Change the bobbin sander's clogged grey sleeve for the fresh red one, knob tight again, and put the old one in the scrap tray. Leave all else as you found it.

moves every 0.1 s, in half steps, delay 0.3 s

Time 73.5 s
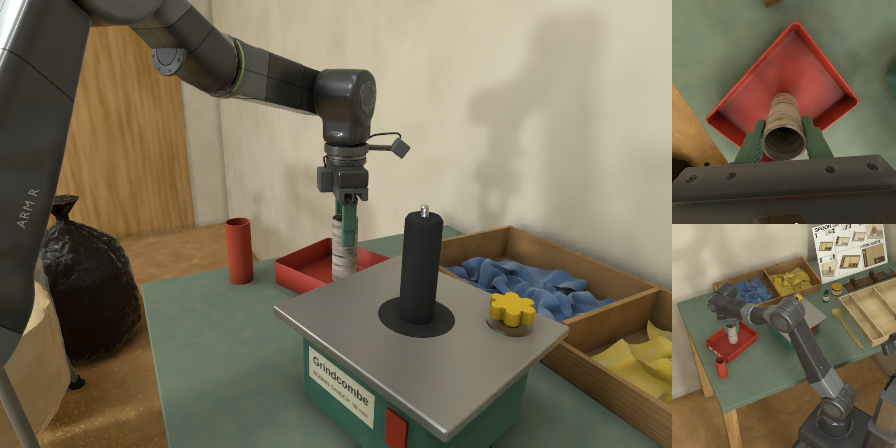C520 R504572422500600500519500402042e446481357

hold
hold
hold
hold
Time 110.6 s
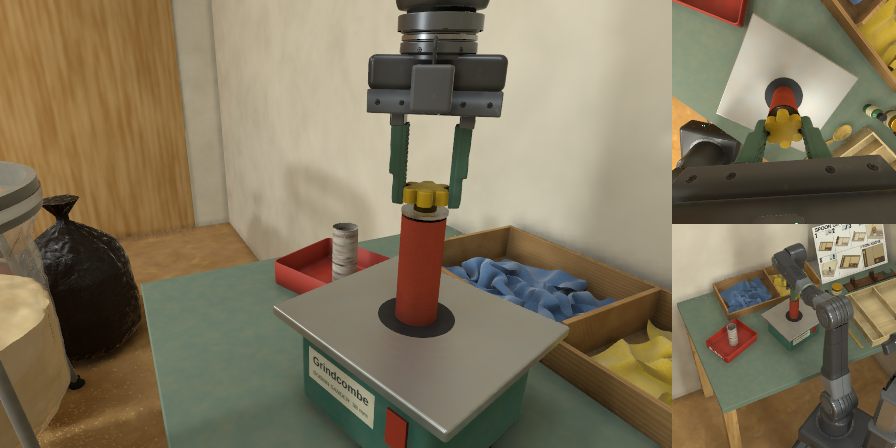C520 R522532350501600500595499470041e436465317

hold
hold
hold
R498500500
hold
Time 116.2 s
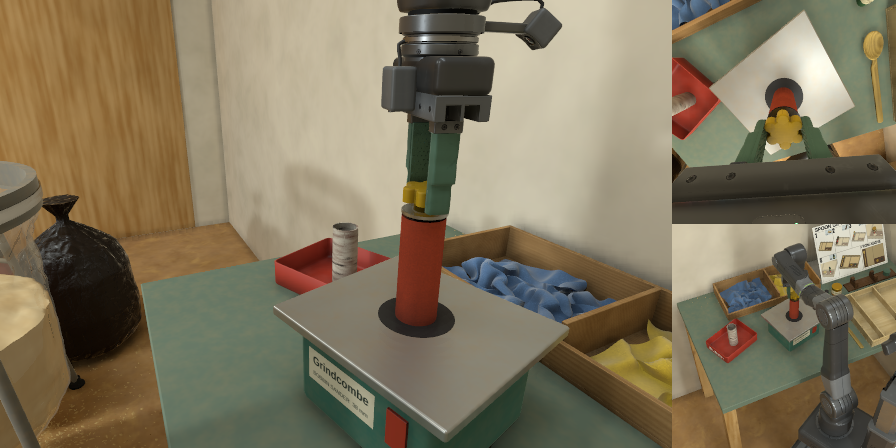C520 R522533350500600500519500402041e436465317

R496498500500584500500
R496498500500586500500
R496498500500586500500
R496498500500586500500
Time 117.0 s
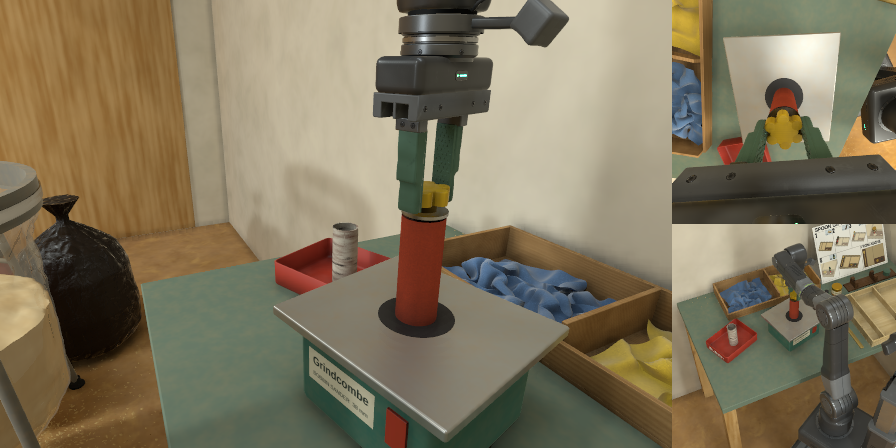C520 R522533350500600500422500437041e436465317

R498498502500586500500
R498498502500586500500
R498498502500586500500
R500500502500586500500
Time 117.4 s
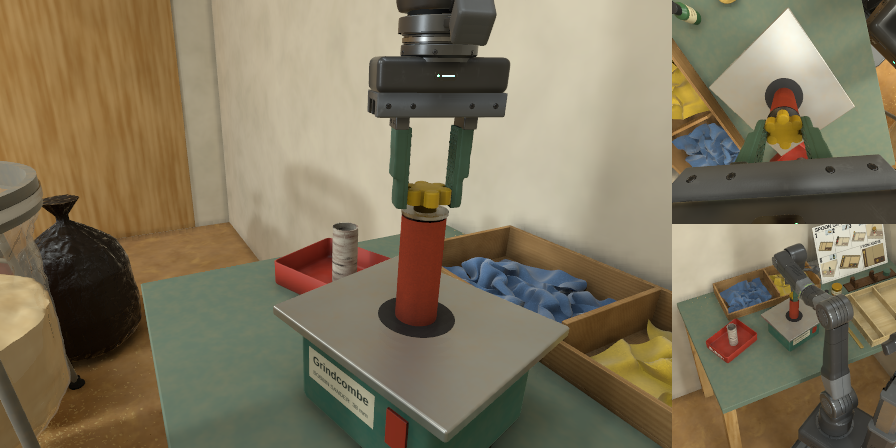C520 R522533350500600500400500498041e436465317

R500500502500586500500
R500500500500586500500
R500500500500584500500
R498498500500584500500
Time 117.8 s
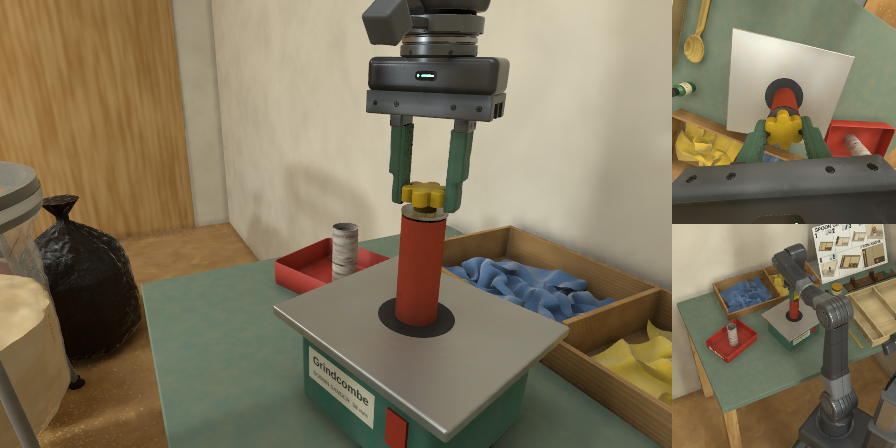C520 R522533350500600500420500560041e436465317

R498498500500586500500
R498498500500586500500
R498498500500586500500
R500498500500586500500
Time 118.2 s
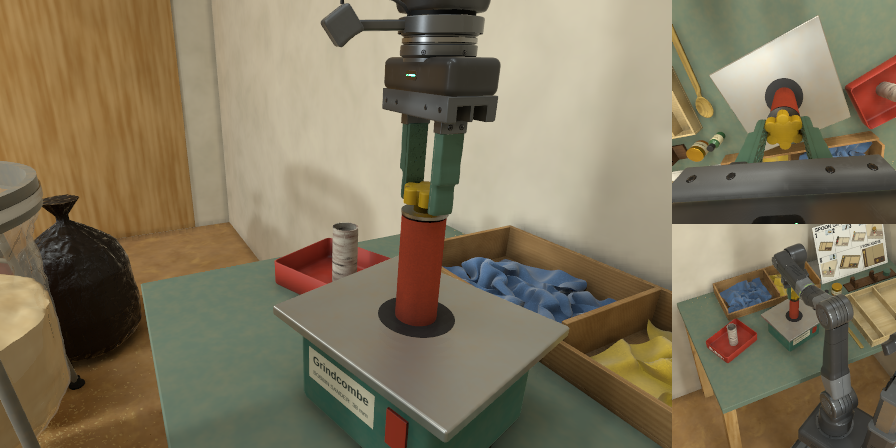C520 R522533350500600500473500596041e436465317

R500498500500586500500
R500498500500586500500
R498498500500586500500
R498498500500586500500
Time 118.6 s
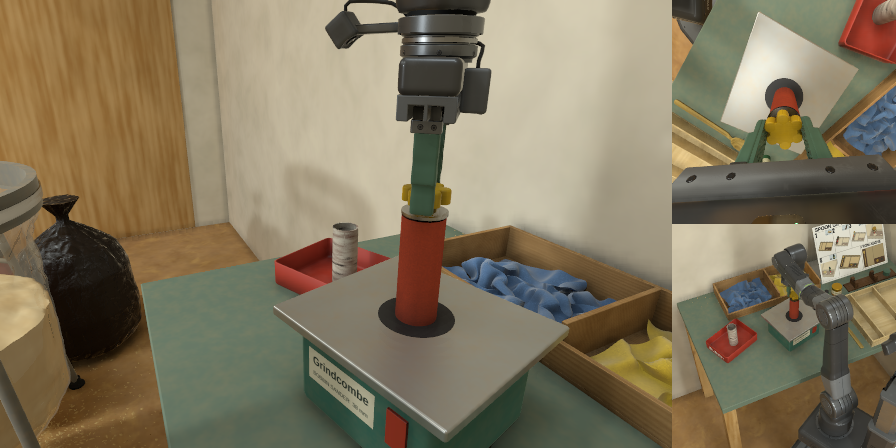C520 R522533350500600500538500593041e436465317

R498498500500584500500
R498496500500584500500
R496496500500586500500
R496496500500582500500
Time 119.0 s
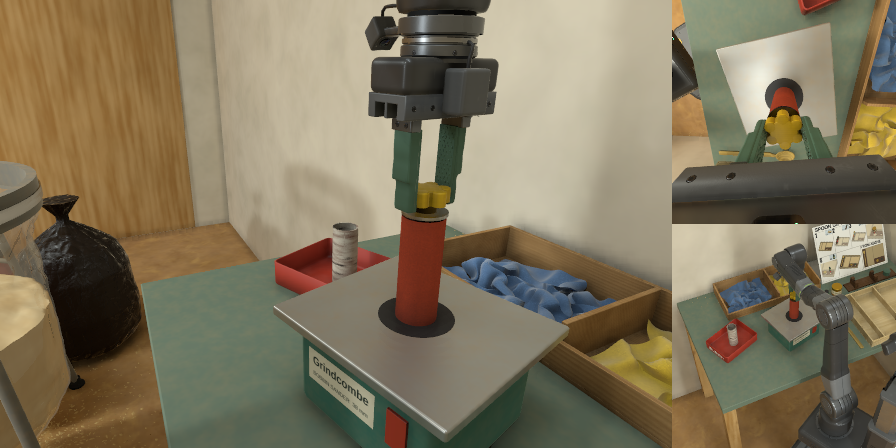C520 R522533350500600500587500549041e436465317

R496496500500564500500
R496496500500544500500
R496496500500522500500
hold
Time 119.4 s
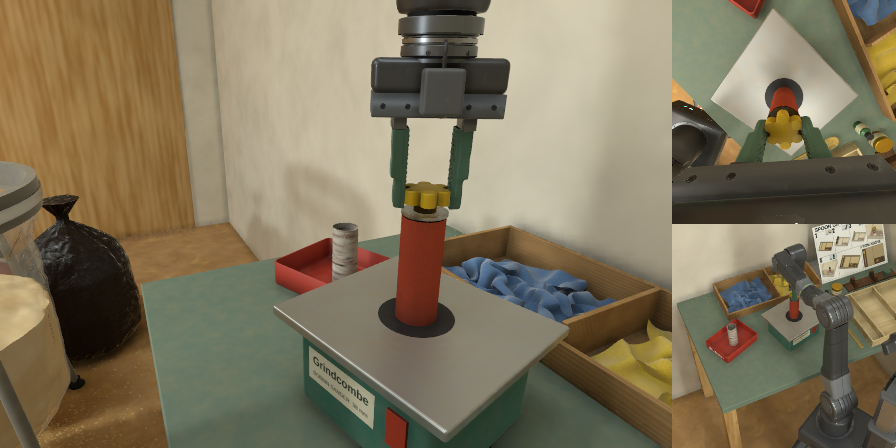C520 R522533350500600500599500487041e436465317

hold
R496496500500500500519
hold
hold
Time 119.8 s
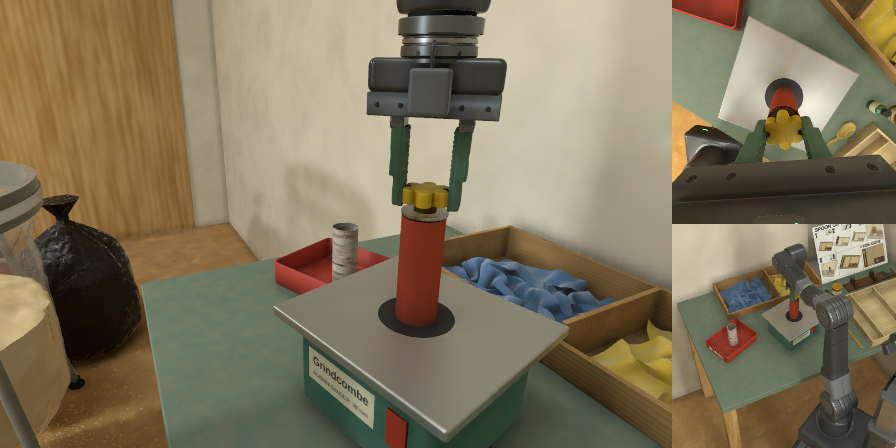C520 R522533350500600500595500467041e436465317

hold
hold
hold
R498500500500484500500
R498500500500464500500
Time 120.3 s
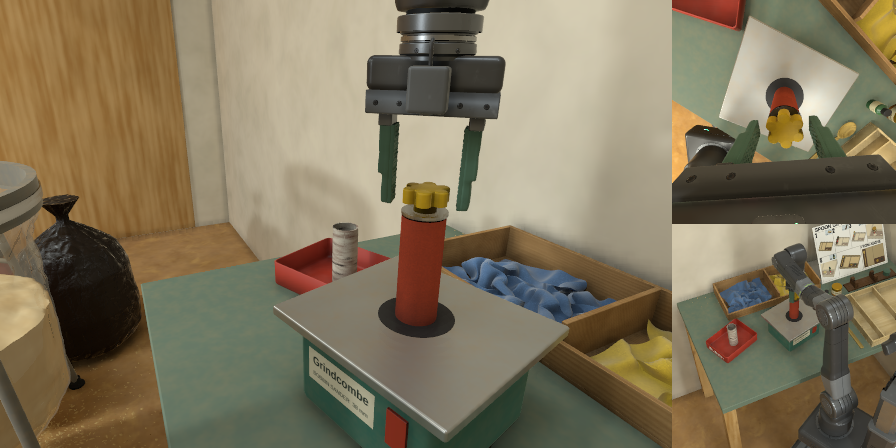C520 R521533350500600500594500467060e436465317

R500500500500438500500
R500500500500414500500
R500500498500404500500
R498498498500402500500
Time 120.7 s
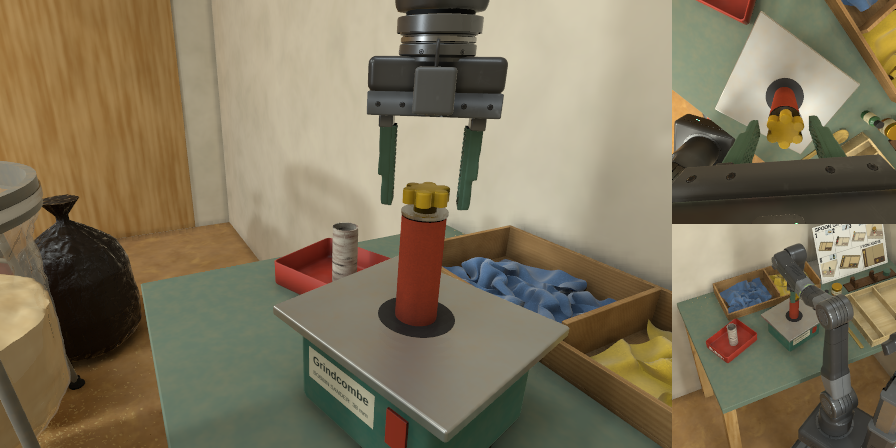C520 R521533351500600500599500486060e436465317

R498498500500402500500
R498498502500400500500
R498500500500400500500
R498500498500402500500
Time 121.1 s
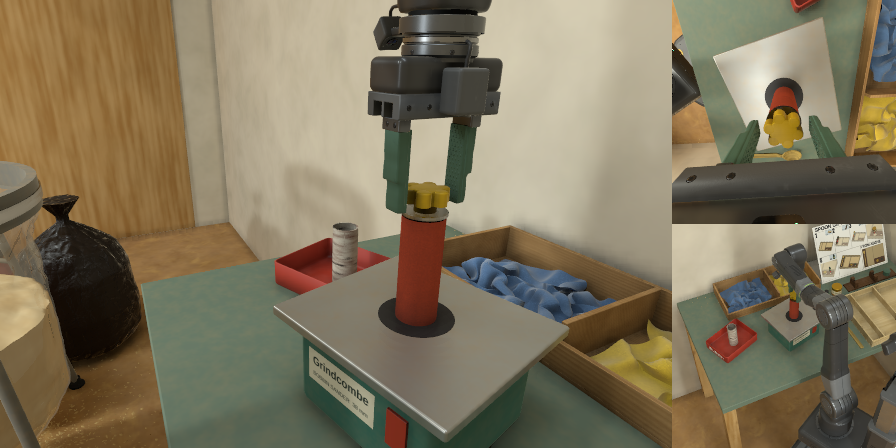C520 R522533350500600500583500556060e436465317

R498500498500402500500
R498498500500402500500
R496498500500402500500
R496500500500400500500
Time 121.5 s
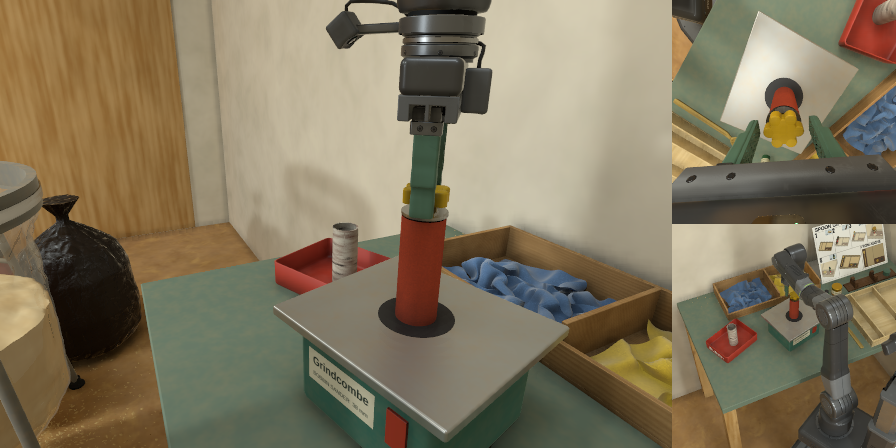C520 R522533350500600500521500598060e436465317

R498500500500400500500
R498500500500402500500
R498498500500402500500
R498498500500402500500
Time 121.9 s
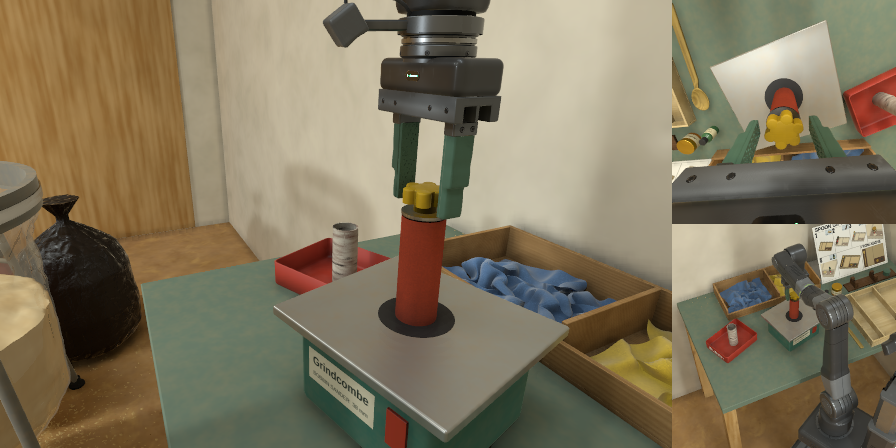C520 R522533350500600500447500585060e436465317

R498498500500402500500
R500498500500400500500
R500498500500400500500
R498498500500402500500
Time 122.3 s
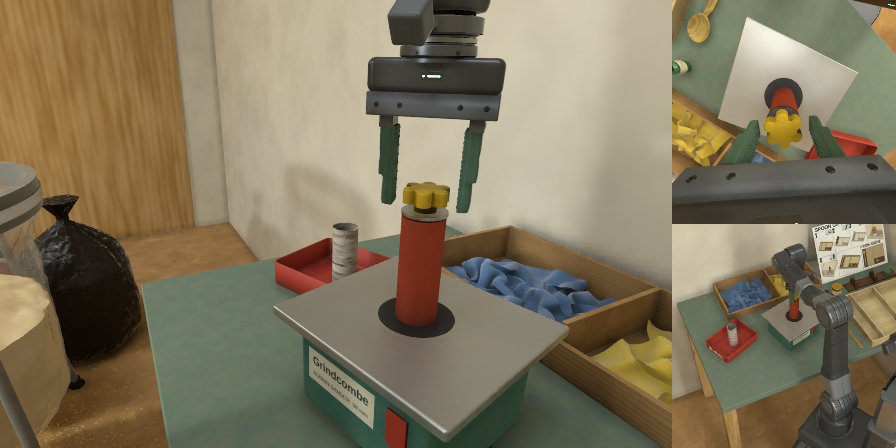C520 R522533350499600500403500525060e436465317

R498498500500402500500
R498500500500402500500
R498500498502402500500
R498498498502400500500
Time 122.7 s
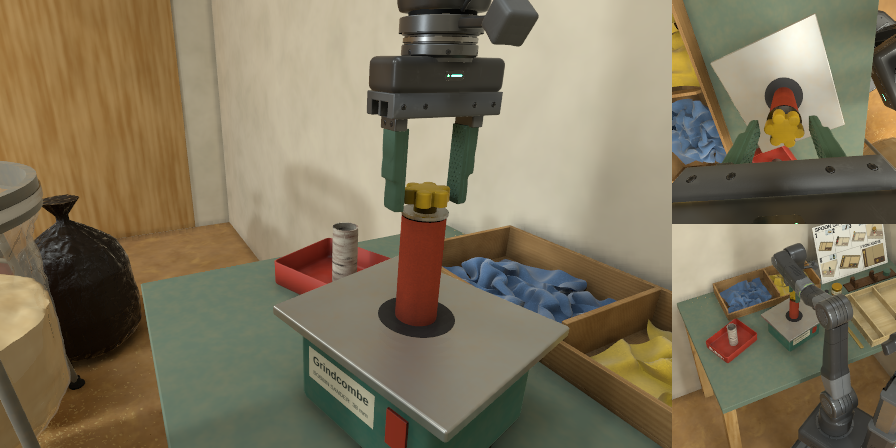C520 R522533350499600500413499451060e436465317

R498498500500400498500
R498498500500406498500
R496498500500428500500
R498498500500454500500
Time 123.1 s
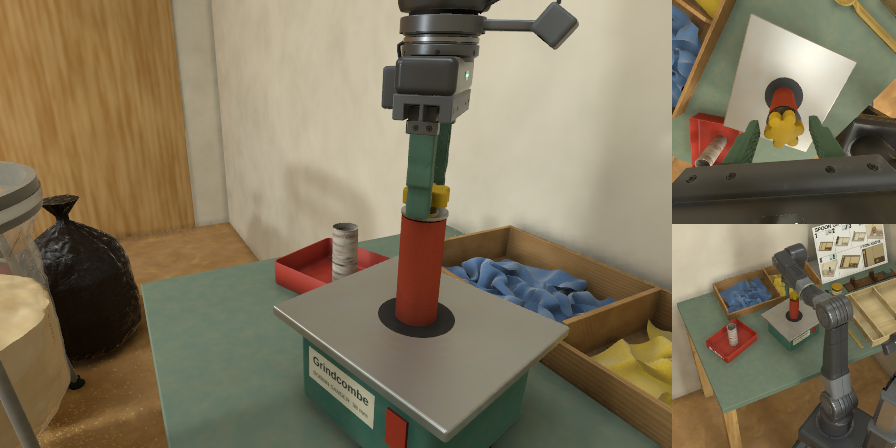C520 R522533350500600500471500404060e436465317

R498500500500478500500
hold
hold
R498498500500500500460
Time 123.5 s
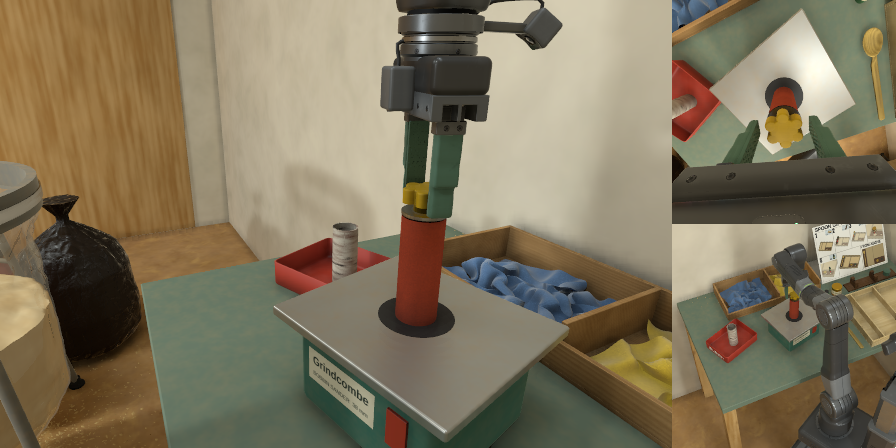C520 R522533350500600500518500402060e436465317

R498498500500500500460
R498498500500500500460
hold
R498500500500500500460
R498500500500500500460
hold
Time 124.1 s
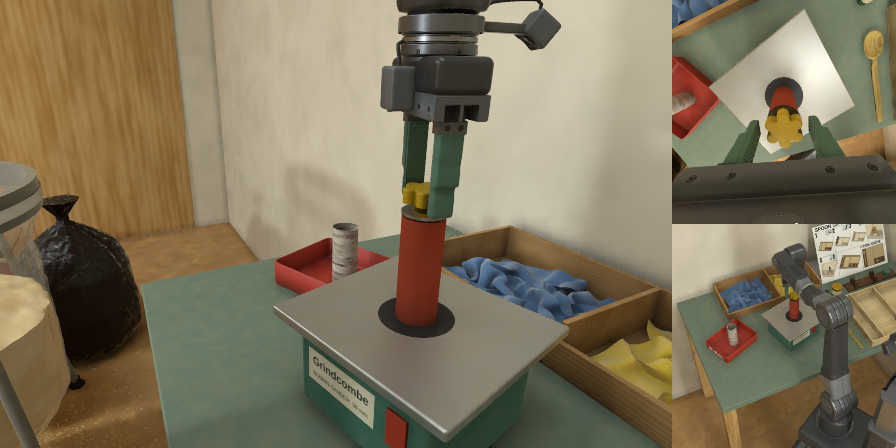C520 R522533350500600500519500402047e436465317

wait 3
R500500500500516500500
R500502500500536500500
R498502500500558500500
R498502500500576500500
R498502500500584500500
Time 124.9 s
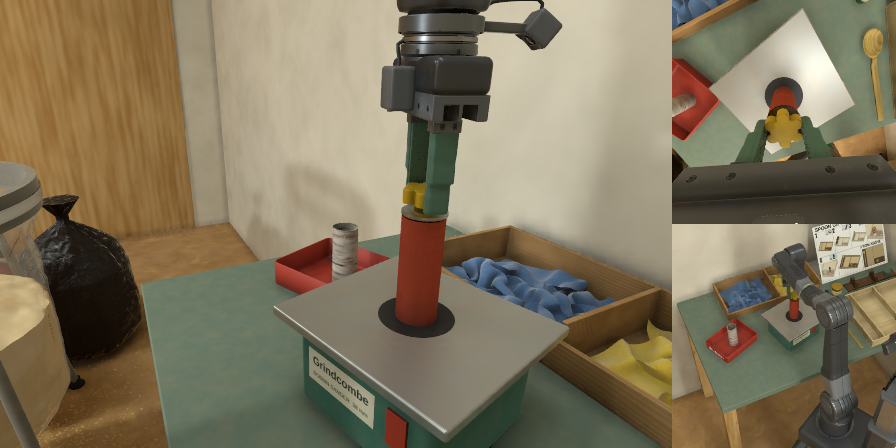C520 R522533350500600500514500401041e436465317

R498500500500586500500
R498500500500588500500
R498500500500588500500
R498500500500586500500
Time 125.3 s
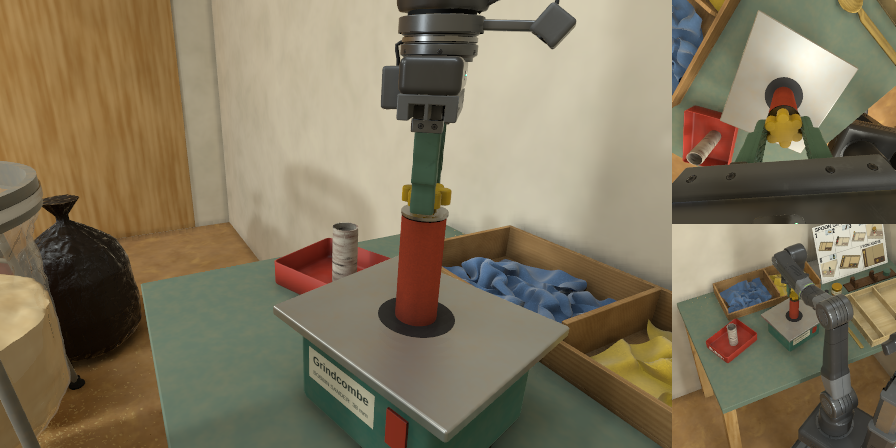C520 R522533350499600500462500407041e436465317

R498500500500584500500
R498500500500584500500
R498500500500586500500
R498500500500586500500
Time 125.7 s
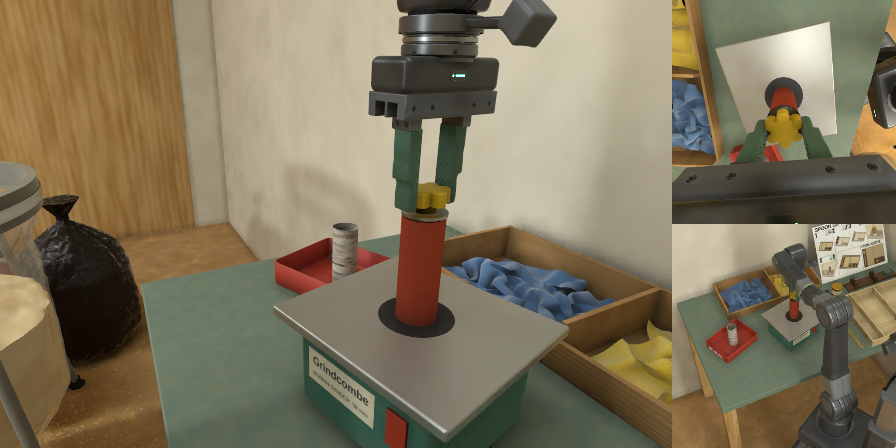C520 R522533350499600500413500451041e436465317

R500500500500586500500
R498500500500586500500
R498500500500586500500
R498500500500586500500
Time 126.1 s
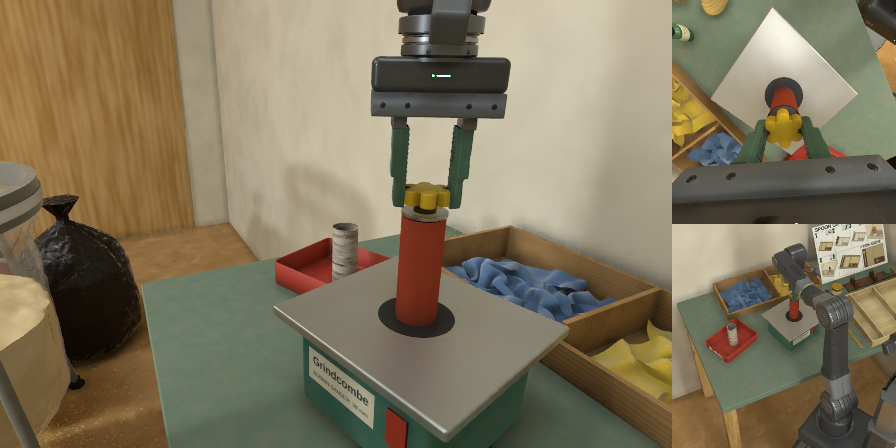C520 R522533350500600500401500514041e436465317

R498500498500586500500
R498500498500584500500
R498498500500584500500
R498498500500586500500
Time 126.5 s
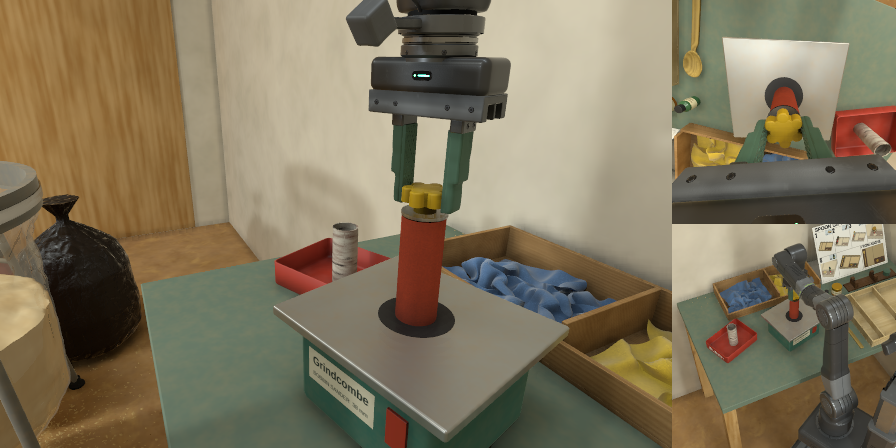C520 R522533350500600501431500572041e436465317

R498498498500586500500
R498498498500586500500
R498498500500586500500
R498498500500586500500
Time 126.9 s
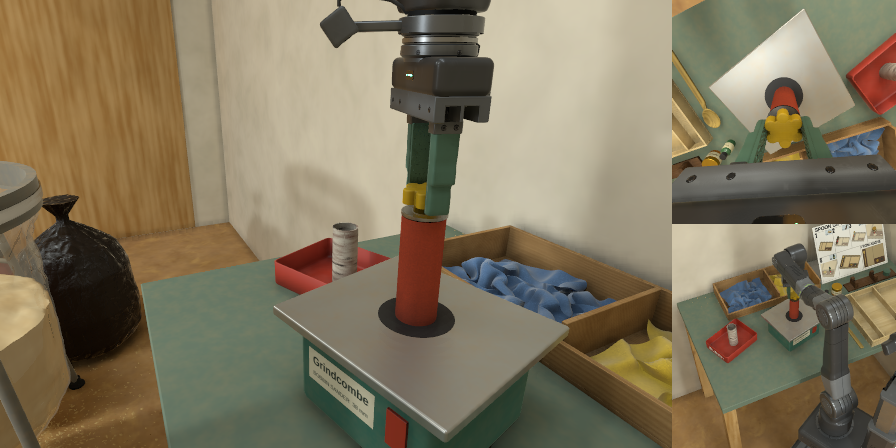C520 R522533350500600500489500599041e436465317

R498500500500586500500
R498500502500586500500
R498500502500586500500
R498500502500584500500
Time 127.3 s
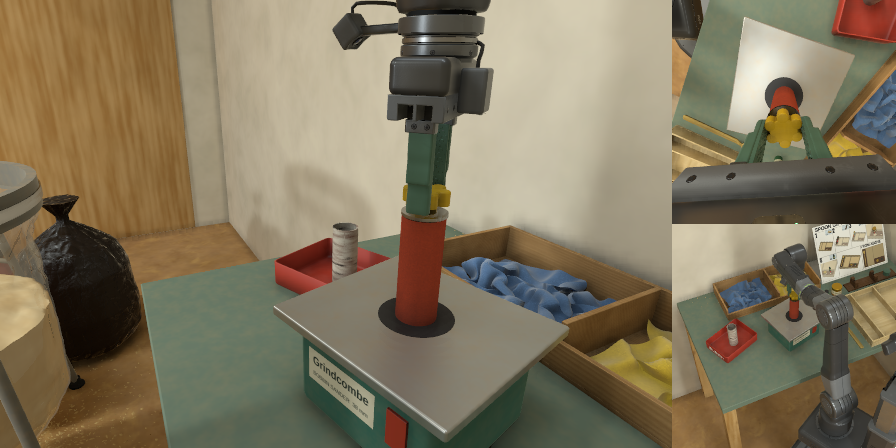C520 R522533350500600500553500585041e436465317

R498500502500584500500
R498500502502586500500
R498500502500582500500
R498500502500564500500
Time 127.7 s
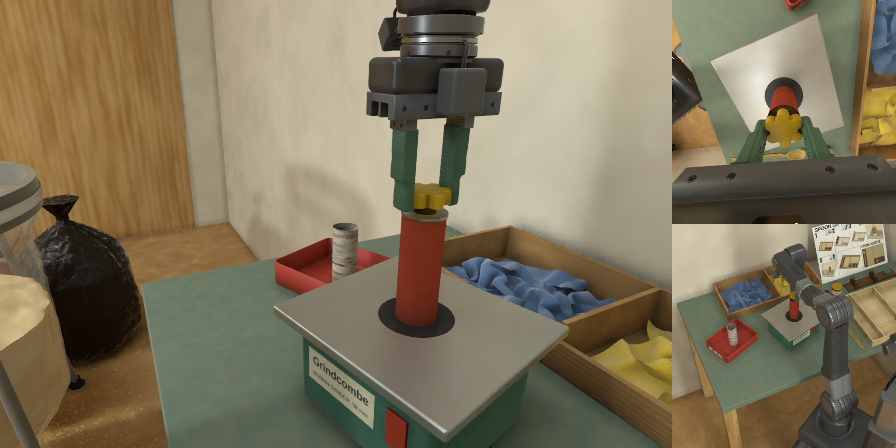C520 R522533350500600500594500535041e436465317

R498502502500544500500
R498502502500522500500
hold
hold
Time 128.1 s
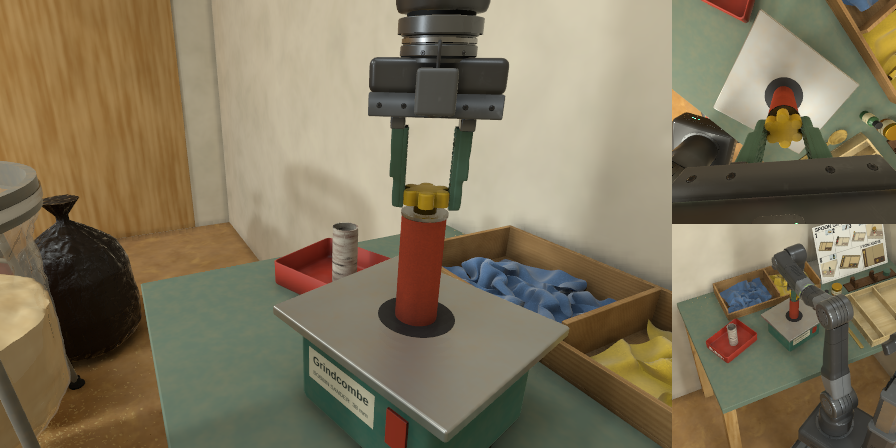C520 R522533350500600500597500477041e436465317

R498502502502500500518
hold
R500500502
hold
hold
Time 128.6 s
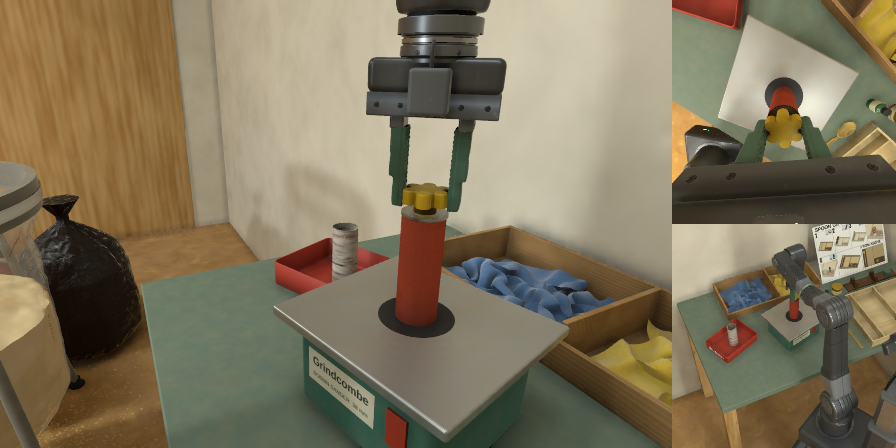C520 R522533350500600500594500467041e436465317

hold
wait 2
R498500498500484500500
R498500498500464500500
R498498500500438500500
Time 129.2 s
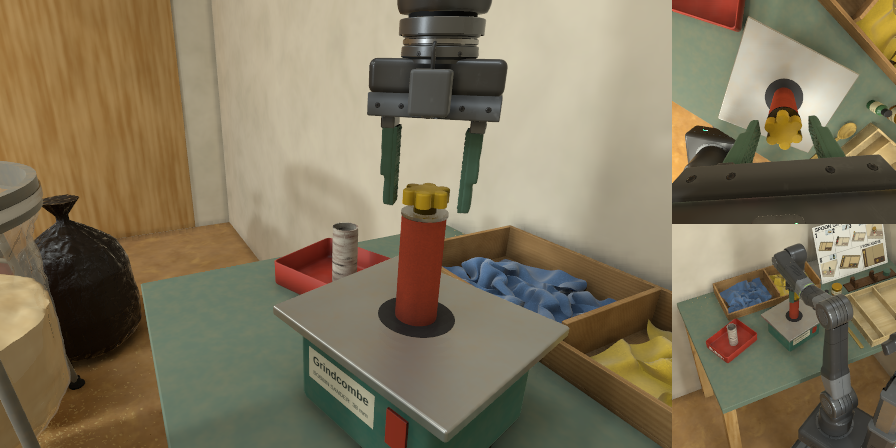C520 R522533351500600500594500467059e436465317

R498498500500414500500
R498498500500402500500
R498498500500400500500
R498500500500402498500
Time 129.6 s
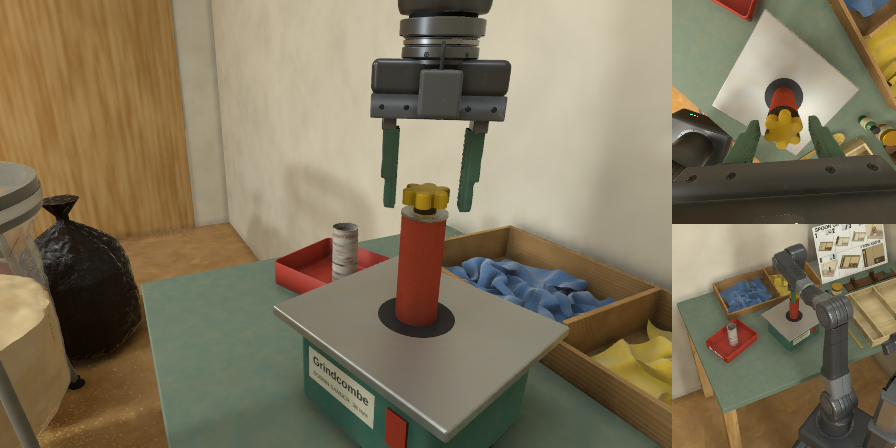C520 R522533350500600500600500494059e436465317

R498500500500402498500
R496498500500402500500
R496498500500402500500
R498498500500400500500
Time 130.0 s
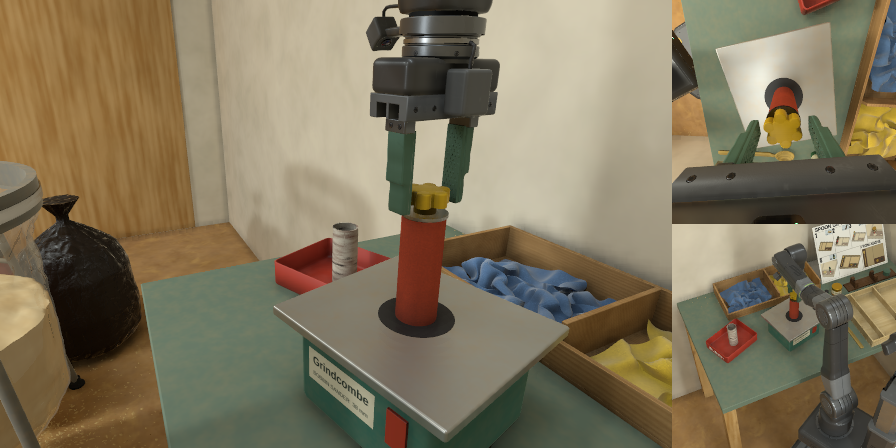C520 R522533350500600500577500564059e436465317

R498498500500400500500
R498500500500402500500
R498500500500402500500
R498500500500402500500
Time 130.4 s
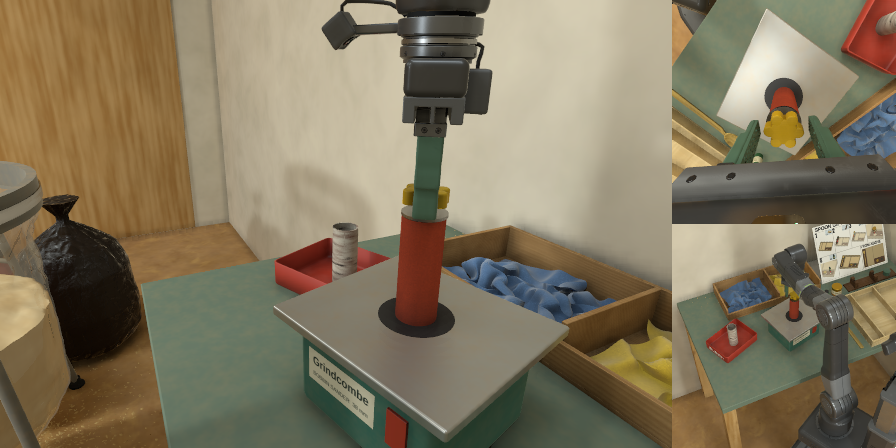C520 R522533350500600500511500599059e436465317

R498498500500402500500
R498498498500402500500
R498500498500400498500
R498500498500400498500
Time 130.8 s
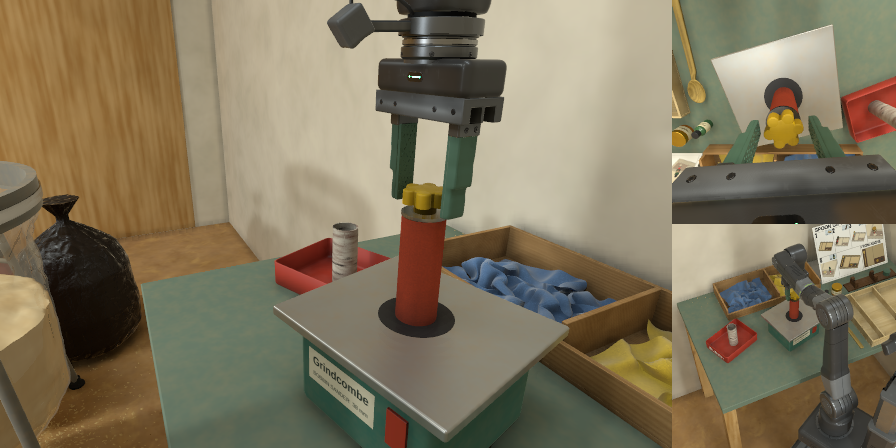C520 R522533350500600501440499580059e436465317

R496498500500402500500
R498498500500402500500
R498500500500402500500
R498500500500402500500
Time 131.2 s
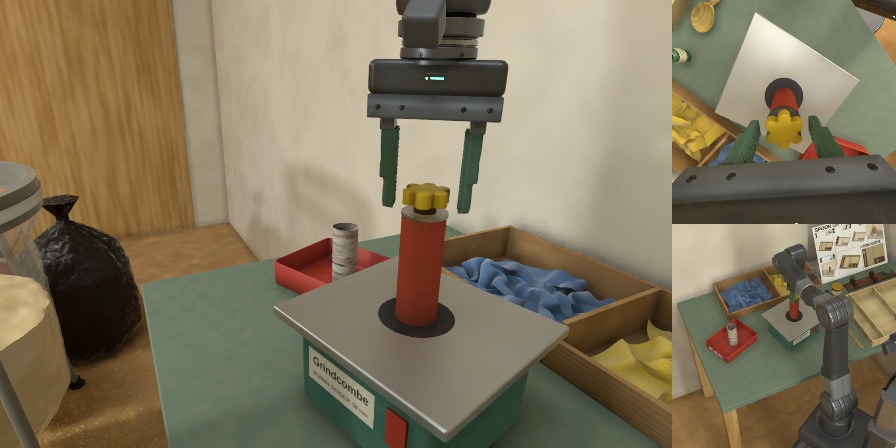C520 R522533350500600500401500515059e436465317

R498498500500400498500
R498498500500400498500
R498498500500402500500
R500500502500402500500
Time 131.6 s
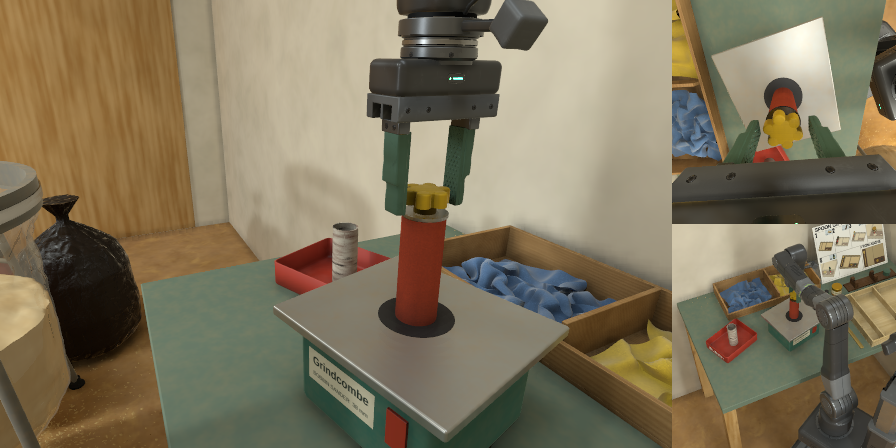C520 R522533350499600500418499443059e436465317

R500498500500406500500
R498498500500428500500
R498498500500454500500
R498500500500478500500
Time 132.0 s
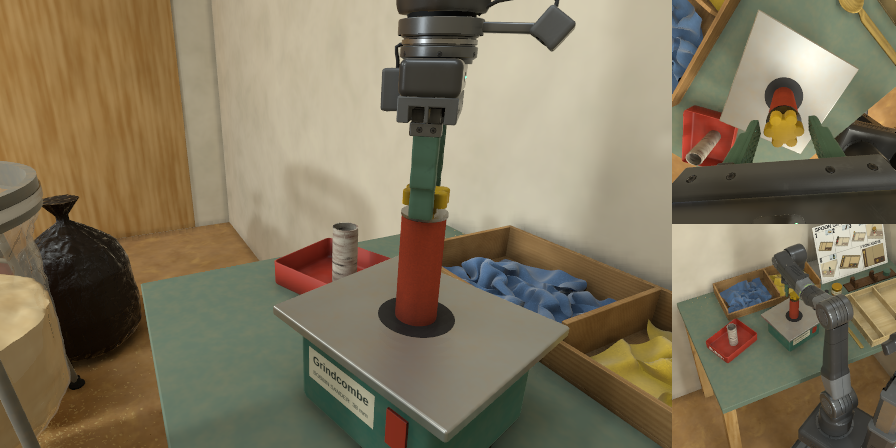C520 R522533350500600500480500402059e436465317

hold
hold
R498498500500500498460
R498498500500500498460
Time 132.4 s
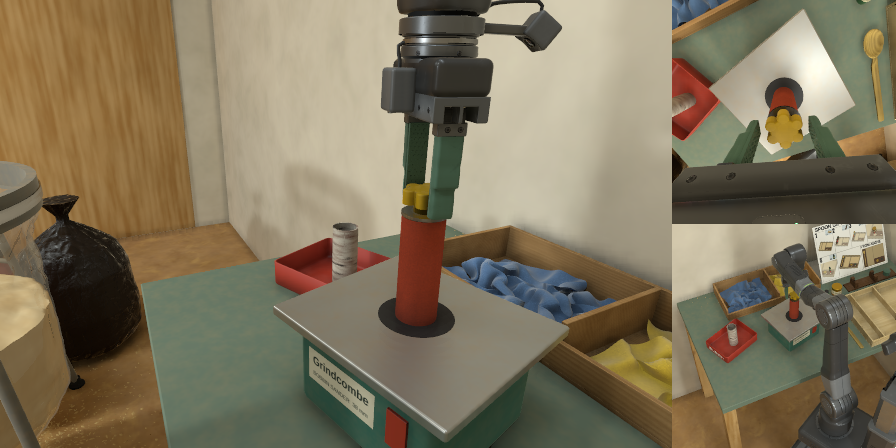C520 R522533350500600500519500402059e436465317

R498498500500500500460
hold
R498500500500500500460
R498500500500500500490
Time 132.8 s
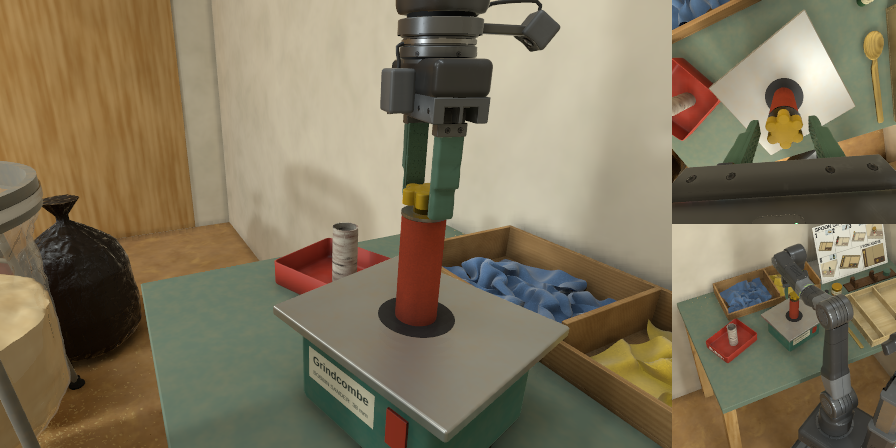C520 R522533351500600500519500402059e436465317

R498500500500500500490
R498500500500500500490
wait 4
R498500500500516500500
R498500500500534500500
R498500500500550500500
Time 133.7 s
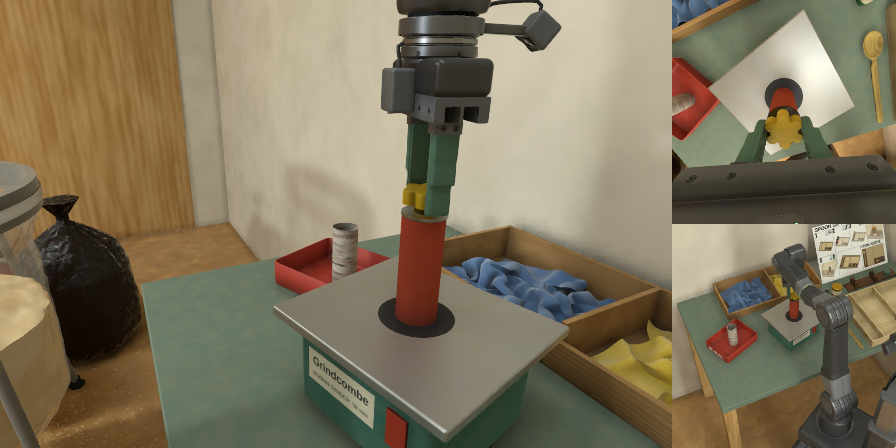C520 R522533350500600499519499402041e436465317

R498500502500562500500
R498500502500568500500
R498500502500570500500
R498500502500570500500
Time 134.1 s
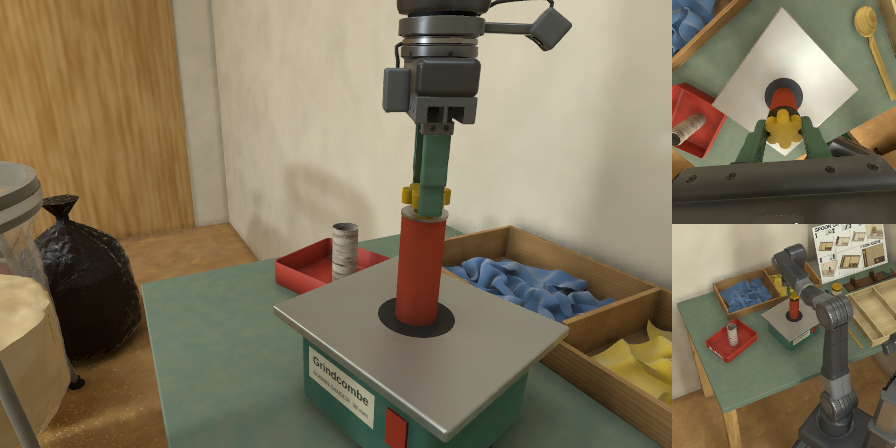C520 R522533350500600499489499401041e436465317

R498500502500570500500
R498500502500570500500
R498500500500570500500
R498500500500570500500
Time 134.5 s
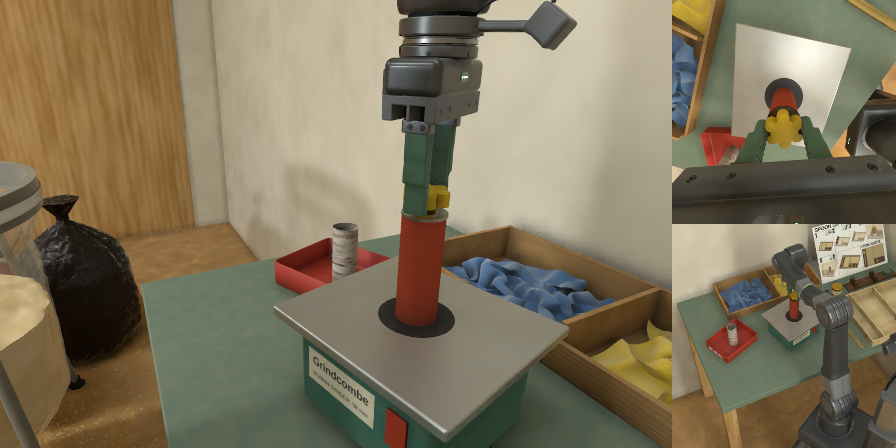C520 R522533350500600500440499420041e436465317

R498500502500570500500
R498500500500570500500
R498502500500568500500
R498502502500568500500
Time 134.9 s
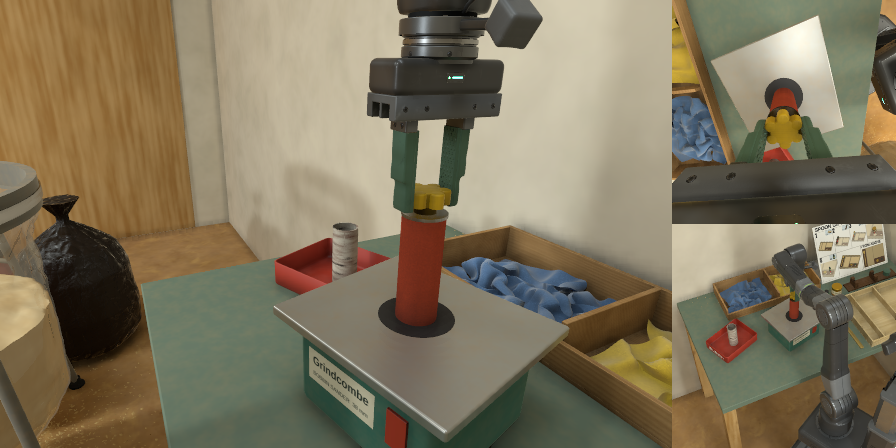C520 R522533350499600500407499463041e436465317

R498502502500570500500
R498500502500570500500
R498500500500570500500
R498500500500570500500
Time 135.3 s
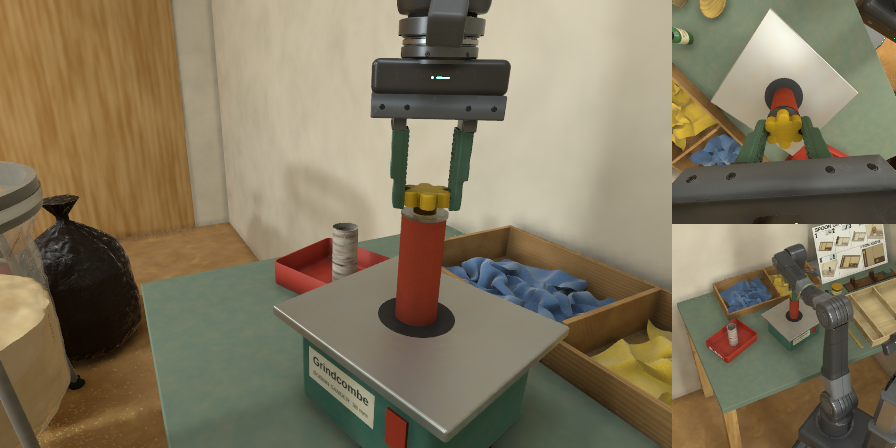C520 R522533350499600500401499515041e436465317

R500500500500568500500
R500500500500556500500
R500500500500540500500
R500500500500520500500
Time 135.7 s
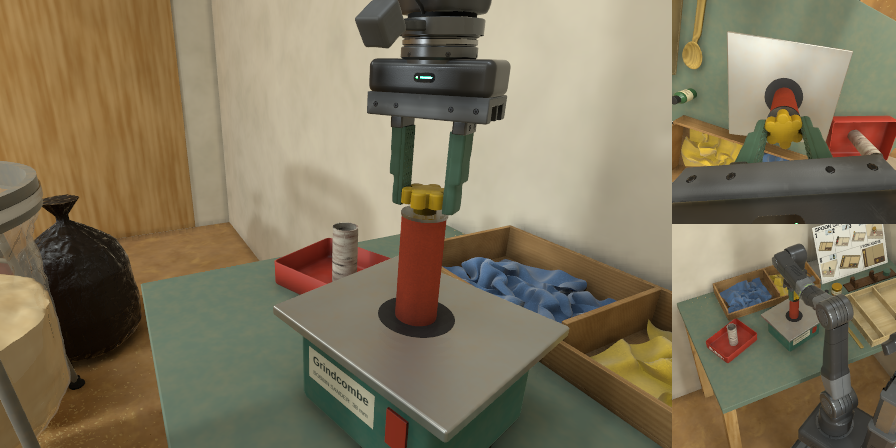C520 R522533350500600500423499564041e436465317

R500500500500506500500
hold
hold
R500500500500512500500
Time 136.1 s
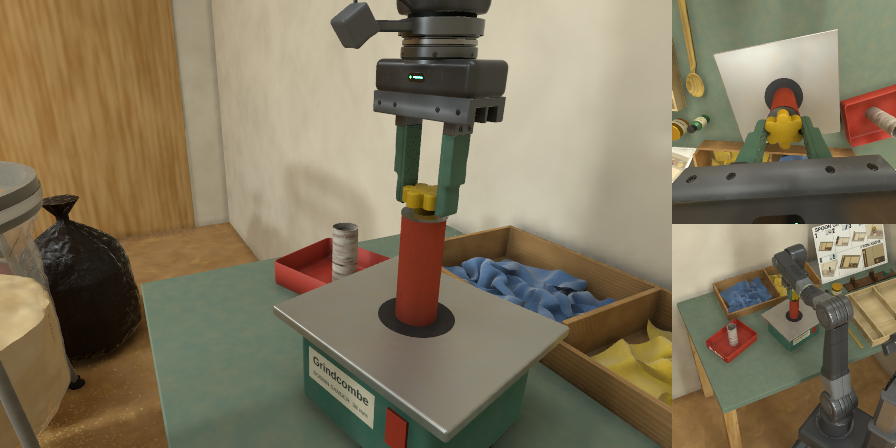C520 R522533350500600500442499581041e436465317

R500498500500526500500
R500498500500530500500
R500500500500528500500
R500500500500528500500
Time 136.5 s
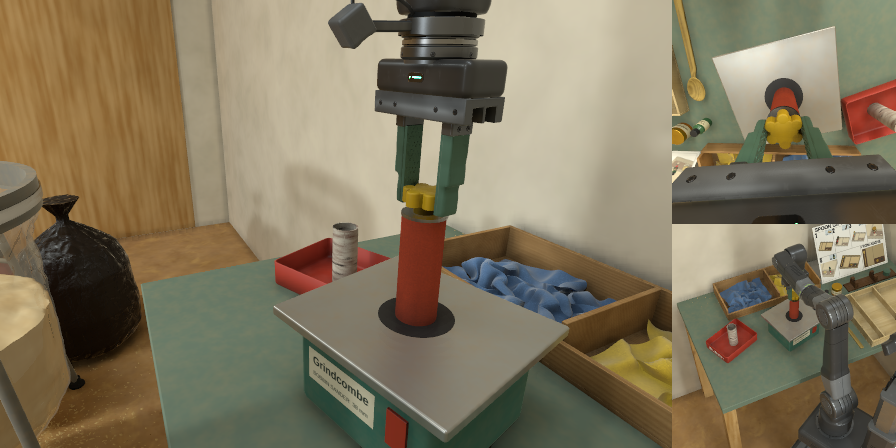C520 R522533350500600500448499585041e436465317

R498500500500528500500
R498500500500518500500
hold
hold
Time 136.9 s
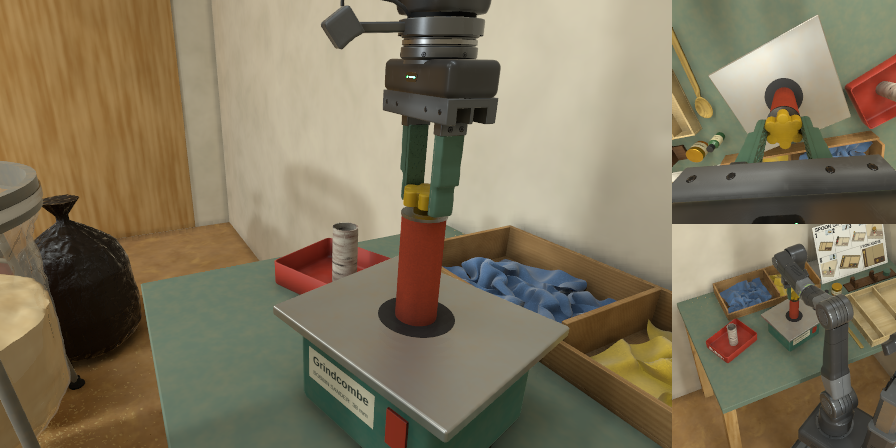C520 R522533350500600500468499595041e436465317

R500500500500512500500
R500500498500526500500
R500500498500530500500
R500500500500530500500
